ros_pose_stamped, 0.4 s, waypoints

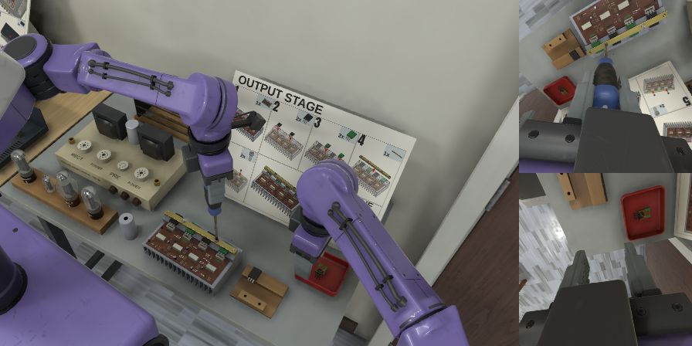R 428 -221 974, 0 0 -100, 100 2 0, 46. L 414 -14 1040, 0 -1 -100, 58 82 -1, 29. Base. Camera 10 -355 1709, 55 33 -76, 56 -83 4
right_pose: {position: {x: 0.4280, y: -0.2214, z: 0.9736}, orientation: {x: -0.698, y: -0.716, z: -0.001, w: 0.001}}
right_gripper: {position: 0.0460}
left_pose: {position: {x: 0.4140, y: -0.0144, z: 1.0400}, orientation: {x: -0.304, y: -0.953, z: 0.004, w: 0.001}}
left_gripper: {position: 0.0286}
base: {forward: 0.0000, left: 0.0000, turn_left: 0.000}

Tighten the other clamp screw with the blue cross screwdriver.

right_pose: {position: {x: 0.4285, y: -0.2212, z: 0.9735}, orientation: {x: -0.698, y: -0.716, z: -0.001, w: 0.001}}
left_pose: {position: {x: 0.4134, y: -0.0134, z: 1.0349}, orientation: {x: -0.393, y: -0.920, z: 0.002, w: 0.003}}
left_gripper: {position: 0.0000}
base: {forward: 0.0001, left: -0.0001, turn_left: 0.000}
